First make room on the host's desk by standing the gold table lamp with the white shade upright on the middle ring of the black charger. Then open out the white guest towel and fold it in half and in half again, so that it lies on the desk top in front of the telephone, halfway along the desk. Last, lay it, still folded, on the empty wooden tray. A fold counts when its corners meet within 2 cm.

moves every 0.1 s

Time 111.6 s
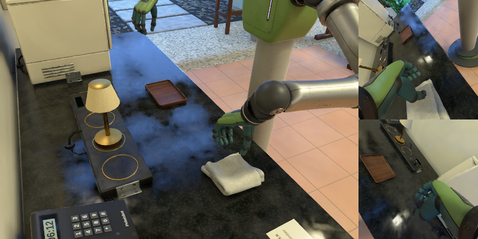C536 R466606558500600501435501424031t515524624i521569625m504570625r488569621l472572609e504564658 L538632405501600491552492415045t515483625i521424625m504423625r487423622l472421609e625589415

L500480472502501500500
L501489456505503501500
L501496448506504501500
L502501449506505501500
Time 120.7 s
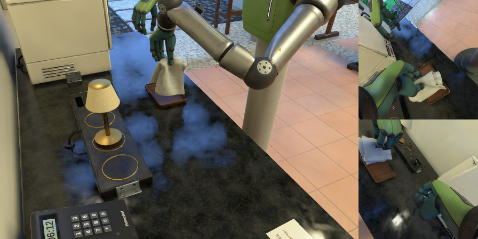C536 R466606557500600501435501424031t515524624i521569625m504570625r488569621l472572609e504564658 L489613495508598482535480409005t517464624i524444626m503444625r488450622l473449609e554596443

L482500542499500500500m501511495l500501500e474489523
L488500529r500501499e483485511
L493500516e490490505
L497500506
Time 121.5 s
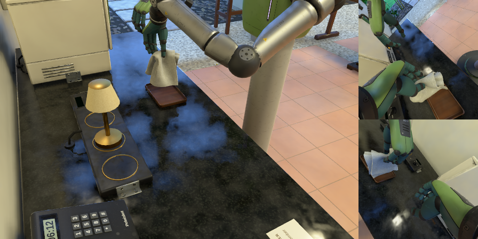C536 R466606557500600501435501424031t515524624i521569625m504570625r488569621l472572609e504564658 L482612511508598480536479409004t519464625i528445625m503446625r488451621l473450609e545591450

hold
hold
hold
hold
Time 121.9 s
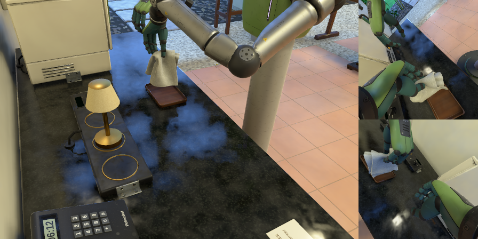C536 R466606558500600501435501424031t515524624i521569625m504570625r488569621l472572609e504564658 L482613511508598481536479409004t519464625i528445625m503446625r488451621l473450609e545591450

hold
hold
hold
hold
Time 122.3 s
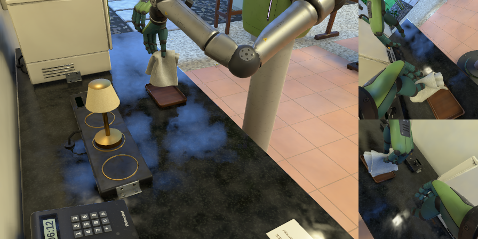C536 R466606558500600501435501424031t515524624i521569625m504570625r488569621l472572609e504564658 L482613511508598481536479409004t519464625i528445625m503446625r488451621l473450609e545591450

hold
hold
hold
hold
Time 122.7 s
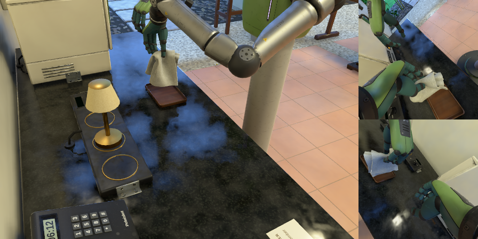C536 R466606558500600501435501424031t515524624i521569625m504570625r488569621l472572609e504564658 L482613511508598481536479409004t519464625i528445625m503446625r488451621l473450609e545591450

hold
hold
hold
L500500500500501500500
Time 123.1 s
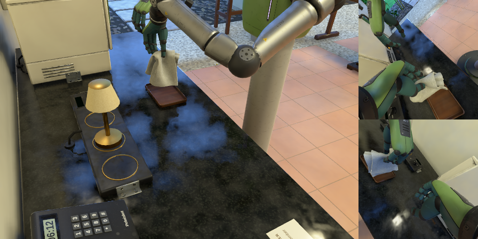C536 R466606557500600501435501424031t515524624i521569625m504570625r488569621l472572609e504564658 L482613511508598481536479409004t519464625i528445625m503446625r488451621l473450609e545591450

L499500501503501501500
L498499502507500502500
L497499504511500504500
L496500504514500506500
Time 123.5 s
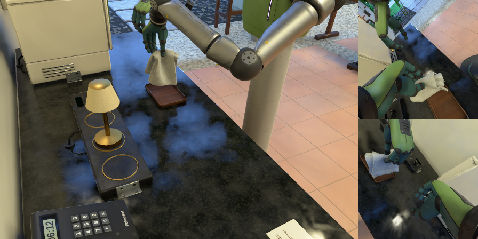C536 R466606557500600501435501424031t515524624i521569625m504570625r488569621l472572609e504564658 L481612512504599490536489407004t519464625i528445626m503445625r488451621l473450609e548594450

L496500503515500506500r500501500
L498502501514500505500
L500510497509501504500
L503517492m502511495
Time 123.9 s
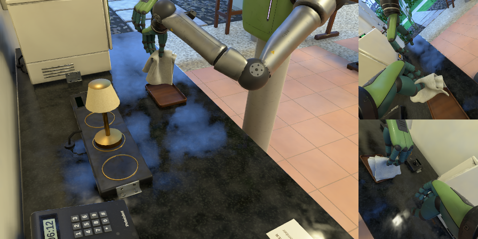C536 R466606558500600501435501424031t515524624i521569625m504570625r488569621l472572609e504564658 L480614513497600509536509407003t519463624i529445626m503445626r488452621l473450609e554601448

L507517485499500500500t501466483
L510515478498500499500l500501500
L511515474498500499500
L511516475
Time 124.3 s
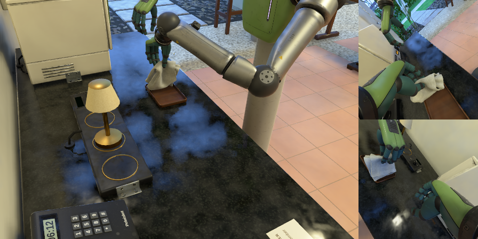C536 R466606557500600501435501424031t515524624i521569625m504570625r488569621l472572609e504564658 L483621505497600507536508407003t519463624i529444626m504445626r488452621l473450609e561604443

L511517477499500499500
L510518477
L509519479
L508520480
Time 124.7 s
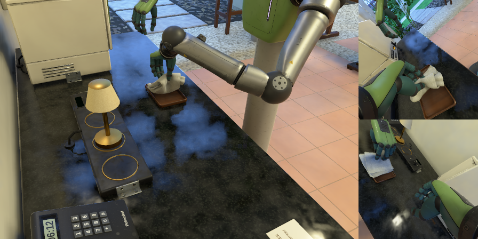C536 R466606558500600501435501424031t515524624i521569625m504570625r488569621l472572609e504564658 L488629495498600506536507407003t519463624i529445626m504445626r488452621l473451609e569607439

L507518484
L506517487
L505516490
L503515491
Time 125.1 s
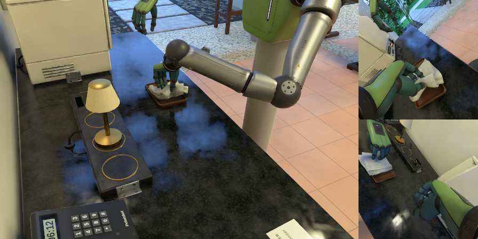C536 R466606558500600501435501424031t515524624i521569625m504570625r488569621l472572609e504564658 L490636489498600506536507407003t519463624i529445626m504445626r488452621l473451609e575609437

L502510494
hold
hold
hold
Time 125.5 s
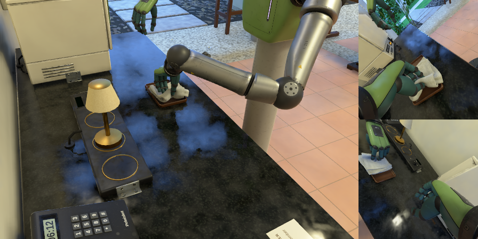C536 R466606558500600501435501424031t515524624i521569625m504570625r488569621l472572609e504564658 L491639487498600506536507407003t519463624i529445626m504445626r488452621l473451609e576609437

L498501502
L496502504
L494502505
L495502505
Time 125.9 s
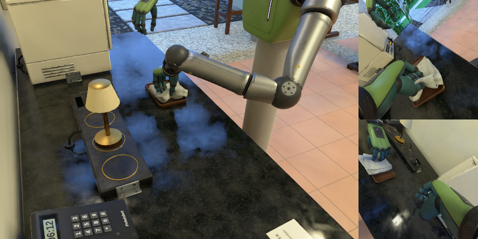C536 R466606557500600501435501424031t515524624i521569625m504570625r488569621l472572609e504564658 L490640488498600506536506407003t519463624i529445626m504445626r488452621l473451609e574609438

L497502503
L499501501
hold
hold
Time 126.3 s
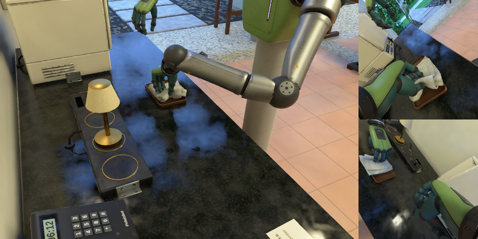C536 R466606557500600501435501424031t515524624i521569625m504570625r488569621l472572609e504564658 L489640489498600506536506407003t519463624i529445626m504445626r488452621l473451609e574610438

Lt500470486i491516493m501508495r499498501l499497500
L500501501t498489495i492504497m500497498r499492501l497489502
L499501501t497512500i494487500m500486500r499474502l498477501
L499500502t498521501i497483500m500481500r499471501l500476500
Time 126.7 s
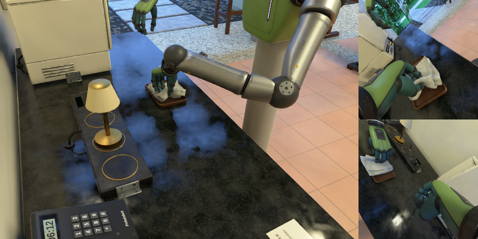C536 R466606557500600501435501424031t515524624i521569625m504570625r488569621l472572609e504564658 L489640489498600506536506407010t516464624i523439626m504439625r487443623l470440611e574610438

Lt499523500i497482499m500482500r501480499
L500499501t499514500i498485498m500487499r501493498l502492499
L500494500t500504500i498490498m500496500l501496499
L500488500t500499500i500498500m500501500
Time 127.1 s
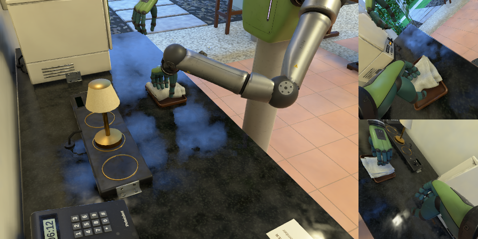C536 R466606557500600501435501424031t515524624i521569625m504570625r488569621l472572609e504564658 L489639490498600506536506407050t515485624i520420624m504421625r487423622l472422610e573609438

L500483499i501503501
L501479498i501505501
L503472494
L506467486500498500500
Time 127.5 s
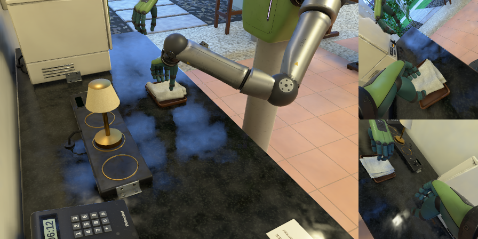C536 R466606558500600501435501424031t515524624i521569625m504570625r488569621l472572609e504564658 L489630489498600506536506407045t515483624i521423625m504423625r487423622l473421609e572606436

L513473473499495500500
L519483462499492499500
L522489457499491499500
L521489457498491499500
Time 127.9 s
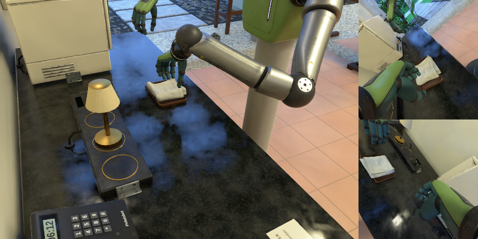C536 R466606557500600501435501424031t515524624i521569625m504570625r488569621l472572609e504564658 L495621476498600505544505410045t515483624i521424625m504423625r487423622l473421609e581602427

L517492466498493499500
L512494476499495499500
L506497488500497499500
hold
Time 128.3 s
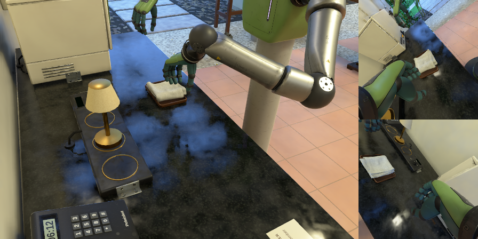C536 R466606558500600501435501424031t515524624i521569625m504570625r488569621l472572609e504564658 L502618462498600503553503415045t515483624i521424625m504423625r487423622l473421609e590599422

hold
hold
L498502509499501500500t500495500i500505500m500505500r500505500l500505500
L496504521498501500500
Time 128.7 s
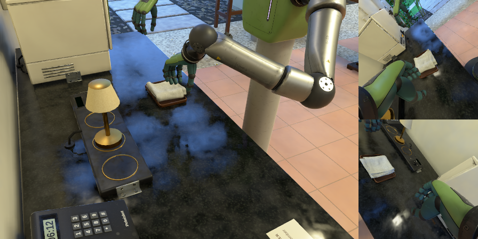C536 R466606557500600501435501424031t515524624i521569625m504570625r488569621l472572609e504564658 L502618464499600502553503415043t515482624i521425625m504424625r487424622l473422609e589599423

L493507535496502500500m500505500r500505500l500505500
L491509544495502499500t500499500i500501500m500501500l500503500
L490509549495502499500t500493499i500504500m500502500
L490510550495502499500t500499500i500502500
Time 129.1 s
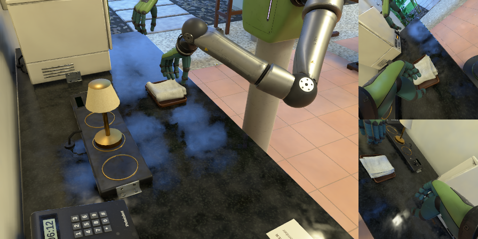C536 R466606557500600501435501424031t515524624i521569625m504570625r488569621l472572609e504564658 L498622481500600496550496414034t515478624i521429625m504429625r487429622l473427609e579602429

L491510550495503500500t500496500i500502500
L491511550495503500500t501488498i500506499m500504499
L492515544t500501500i500499500m500501500
L493518536498501500500i500498500m500499500
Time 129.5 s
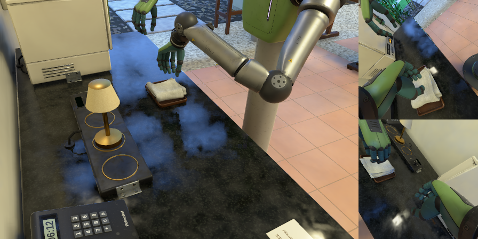C536 R466606558500600501435501424031t515524624i521569625m504570625r488569621l472572609e504564658 L494627502500599489547490412021t516469623i521434625m504432625r487429622l473428609e567606440

L495519527t499507501
L496517521500500500500
L498510512
hold
